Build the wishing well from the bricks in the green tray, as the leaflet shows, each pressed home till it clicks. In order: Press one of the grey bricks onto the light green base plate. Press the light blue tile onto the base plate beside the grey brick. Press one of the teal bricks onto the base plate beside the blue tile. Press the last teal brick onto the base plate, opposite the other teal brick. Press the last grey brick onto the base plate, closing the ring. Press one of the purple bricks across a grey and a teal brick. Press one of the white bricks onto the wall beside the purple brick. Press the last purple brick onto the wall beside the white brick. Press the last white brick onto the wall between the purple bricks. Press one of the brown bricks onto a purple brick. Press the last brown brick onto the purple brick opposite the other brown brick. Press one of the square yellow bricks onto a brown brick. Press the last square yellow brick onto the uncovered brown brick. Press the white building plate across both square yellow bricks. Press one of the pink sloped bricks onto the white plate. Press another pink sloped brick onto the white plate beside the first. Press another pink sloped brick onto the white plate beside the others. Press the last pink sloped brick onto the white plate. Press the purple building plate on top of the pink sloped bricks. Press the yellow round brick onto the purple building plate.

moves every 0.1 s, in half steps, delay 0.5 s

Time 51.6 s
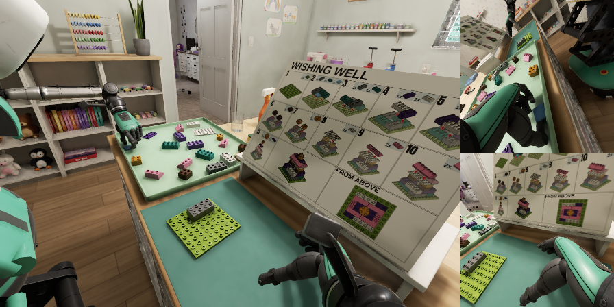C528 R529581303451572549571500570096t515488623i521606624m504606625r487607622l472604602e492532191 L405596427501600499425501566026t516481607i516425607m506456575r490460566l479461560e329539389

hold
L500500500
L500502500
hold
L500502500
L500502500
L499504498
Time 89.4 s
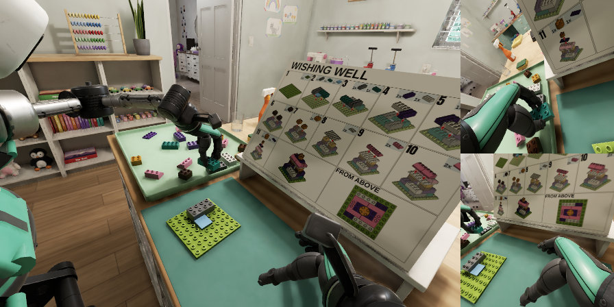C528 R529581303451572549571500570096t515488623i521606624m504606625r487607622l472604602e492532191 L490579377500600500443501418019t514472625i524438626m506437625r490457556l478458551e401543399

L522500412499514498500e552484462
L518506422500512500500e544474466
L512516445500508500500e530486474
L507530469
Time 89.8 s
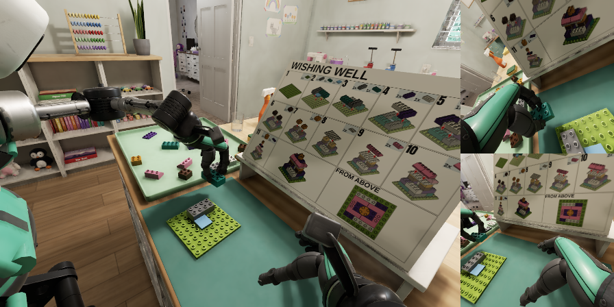C528 R529581303451572549571500570096t515488623i521606624m504606625r487607622l472604602e492532191 L495579355500600500434500425019t514472625i524438626m506437625r490457556l478458551e416543391

L503536488499502498500
L500532497
L498522501
L498512501
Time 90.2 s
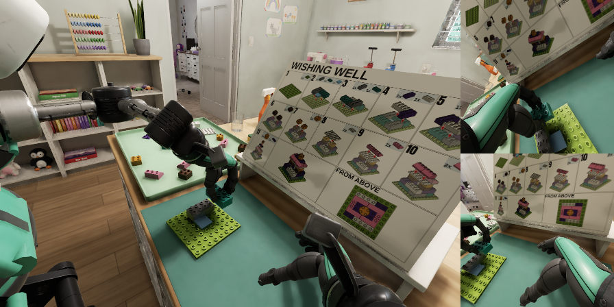C528 R529581303451572549571500570096t515488623i521606624m504606625r487607622l472604602e492532191 L499580338500600501428501431019t514472625i524438626m506437625r490457556l478458551e425539384

L499504498
hold
hold
hold
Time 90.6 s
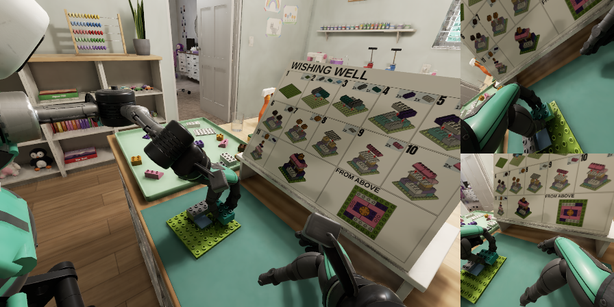C528 R529581303451572549571500570096t515488623i521606624m504606625r487607622l472604602e492532191 L500586335501600500427500432019t514472625i524438626m506437625r490457556l478458551e426542383

hold
L498500501
L497502500500498497500
L494502499502494496500
L493502501502494496500
L494502499
hold
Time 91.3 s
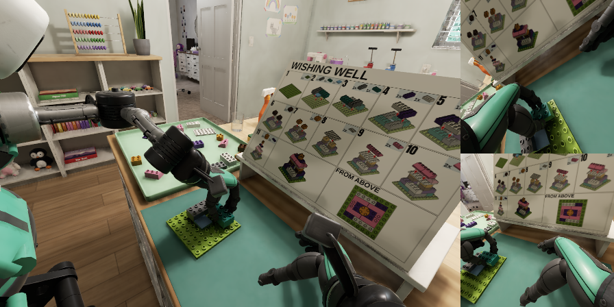C528 R529581303451572550571500570096t515488623i521606624m504606625r487607622l472604602e492532191 L500588335501600500427501432019t514472625i524438626m506437625r490457556l478458551e426543383

L497502500
L499504498
L500506500
L500506500
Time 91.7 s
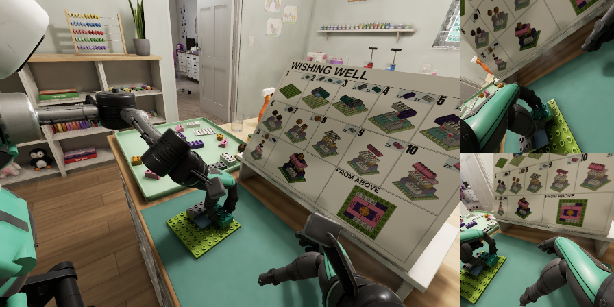C528 R529581303451572550571500570096t515488623i521606624m504606625r487607622l472604602e492532191 L499589335503600501429503429019t514472625i524438626m506437625r490457556l478458551e425544384

L500506500
L500506500
L500500500
hold
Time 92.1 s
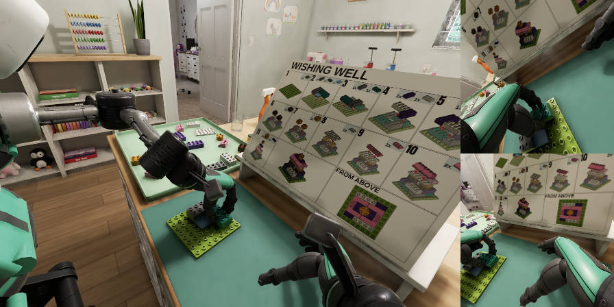C528 R529581303451572549571500570096t515488623i521606624m504606625r487607622l472604602e492532191 L499589335503600501429503429019t514472625i524438626m506437625r490457556l478458551e425544383

hold
Lm499513495
hold
hold
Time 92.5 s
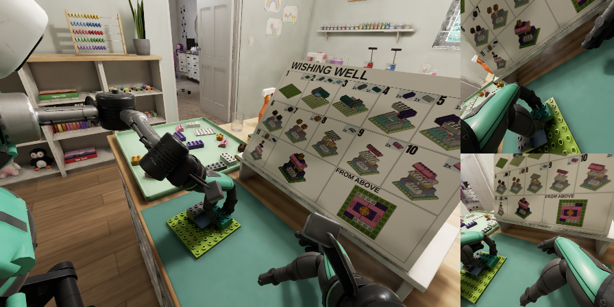C528 R528581303451572550571500570096t515488623i521606624m504606625r487607622l472604602e492532191 L499590335504600501429503429019t514472625i524438626m506437625r490457556l478458551e425544383

hold
L498500501
L496500501
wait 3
L498502501
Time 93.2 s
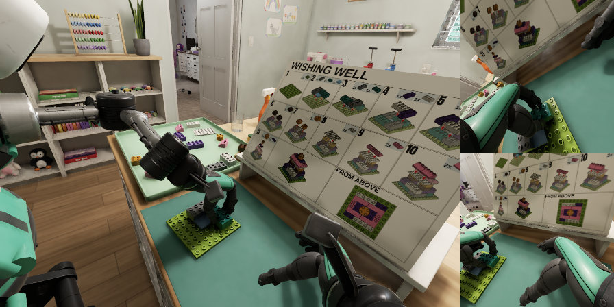C528 R529581303451572550571500570096t515488623i521606624m504606625r487607622l472604602e492532191 L499590335503600501429503429019t514472625i523438626m506437626r490457556l478458551e425544383

L498508501
L500514500
L500516500500498500500
L498516501
L498518501
hold
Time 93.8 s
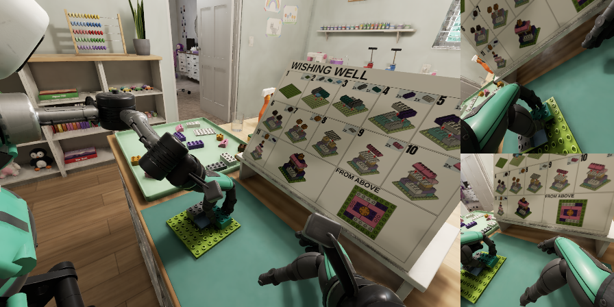C528 R529581303451572550571500570096t515488623i521606624m504606625r487607622l472604602e492532191 L498590335503600501429503429019t514472625i524438626m506437626r490457556l478458551e425545384

L498518501
hold
hold
L498520501
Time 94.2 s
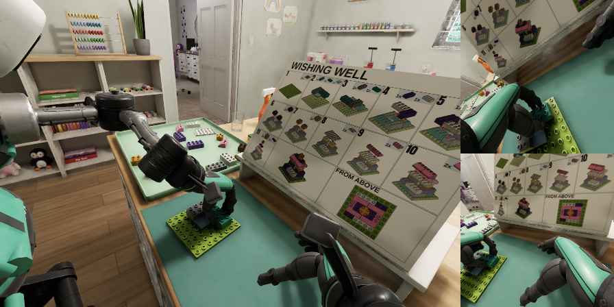C528 R528581303451572550571500570096t515488623i521606624m504606625r487607622l472604602e492532191 L498590335504600501430504429019t514472625i523438626m506437625r490457556l478458551e425545384

hold
hold
L498518501
L498514501
L498510501
L497508500
L497506500
hold
L496504498
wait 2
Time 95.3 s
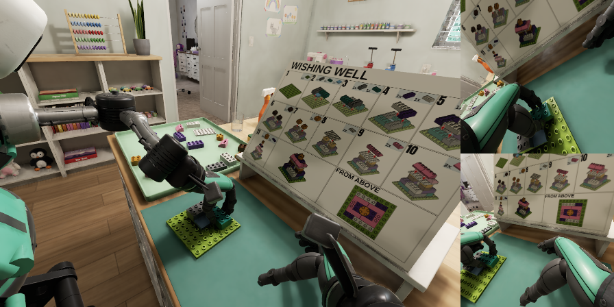C528 R529581303451572550571500570096t515488623i521606624m504606625r487607622l472604602e492532191 L498590335504600501430504429019t514472624i523438626m506437626r490457556l478458551e425545384

hold
L497508500
L497514500
L497518500
L497520500
hold
L497520500
L497522500
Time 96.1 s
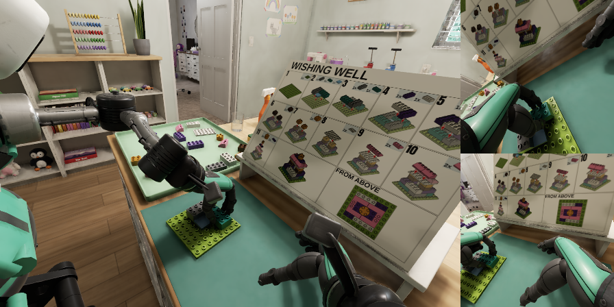C528 R529581303451572550571500570096t515488623i521606624m504606625r487607622l472604602e492532191 L498590335504600501430504429019t514471624i524437626m506436626r490457556l478458551e425545384

hold
hold
hold
hold
hold
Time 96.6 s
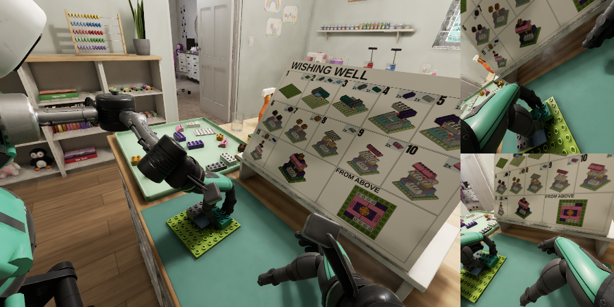C528 R528581303451572550571500570096t515488623i521606624m504606625r487607622l472604602e492532191 L498590335505600502430504429019t514471624i524437626m506436625r490457556l478458551e425545384

hold
L497526500
hold
L497528500
hold
L497530500
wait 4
L500510500
L497516500
hold
L497512500
hold
hold
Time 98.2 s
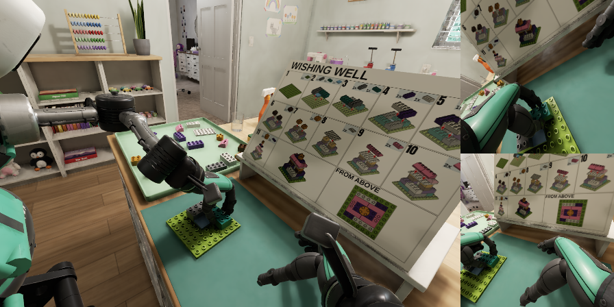C528 R528581303451572550571500570096t515488623i521606624m504606625r487607622l472604602e492532191 L498590335504600501430504429019t514471624i524437626m506436626r490457556l478458551e425546383

L500500500500500500500
hold
hold
hold
L500500500
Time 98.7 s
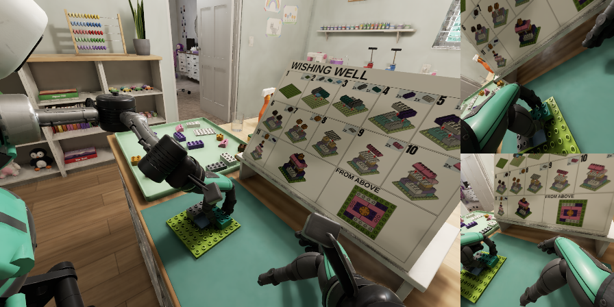C528 R528581303451572550571500570096t515488623i521606624m504606625r487607622l472604602e492532191 L498590335504600501430504429019t514471624i524437626m506436626r490457556l478458551e425546384

hold
hold
hold
Lt503481494i499510497m500510496
Lt501494499i500503499m500503499
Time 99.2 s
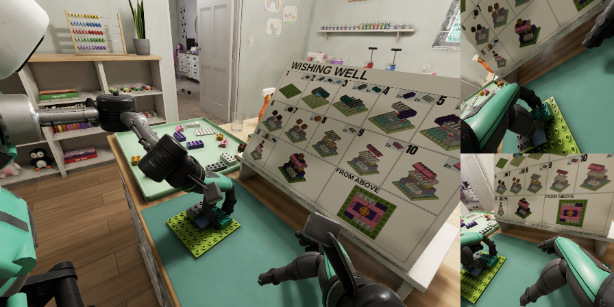C528 R529581303451572550571500570096t515488623i521606624m504606625r487607622l472604602e492532191 L498590335504600501430504429019t514471624i524437626m506436626r490457556l478458551e425546383

Lt500501500i500499500m500499500
Lt500501500i499499500m500499500
Lt500501500i499498500m500498500
Lt500502500i500498500m500498500
Lt500506499i500493499m500494499r500501502l500501501
Lt501509499i500492499m500493499r500501504l500501503
Lt501505500l500502506
Li500497500r500501506
Ll500501502
L497504500r500500503l500500502
L497506500r500500502
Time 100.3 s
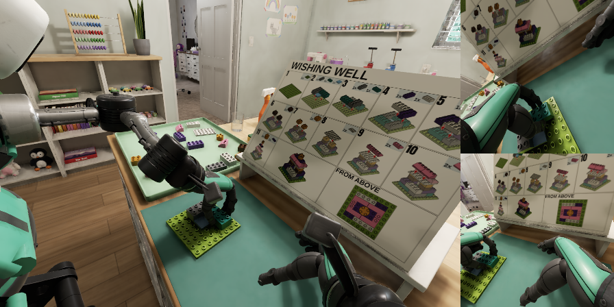C528 R529581303451572550571500570096t515488623i521606624m504606625r487607622l472604602e492532191 L498590335504600501430504429028t513475624i524433626m506432626r490458556l478458551e425546383

Lr500500502
Ll501500502
Lt501499500
Lr500501501
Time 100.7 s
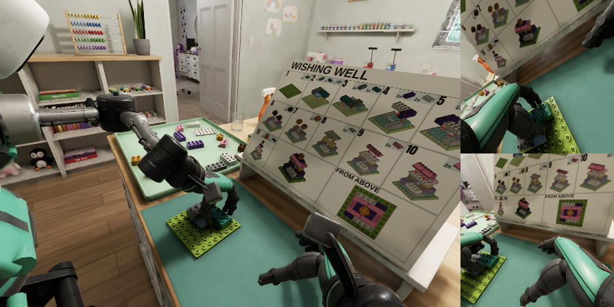C528 R529581303451572550571500570096t515488623i521606624m504606625r487607622l472604602e492532191 L498590335504600501430504429039t514480624i523426625m506426625r490459563l478461556e425546384

hold
L500496500
L500492500
L500492500
hold
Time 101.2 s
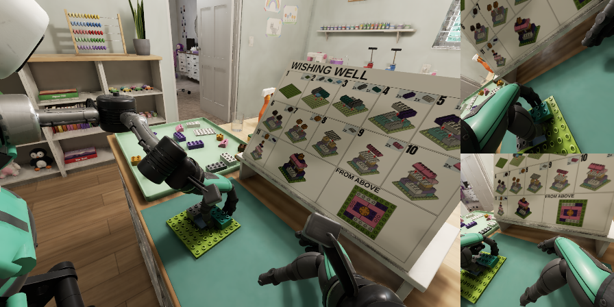C528 R529581303451572550571500570096t515488623i521606624m504606625r487607622l472604602e492532191 L498591335504600501430504429038t515480624i523426625m506426625r490460566l479461559e425546384

hold
Lm500501500
Lt500495500i500505500m500505500
hold
Li500505500m500505500
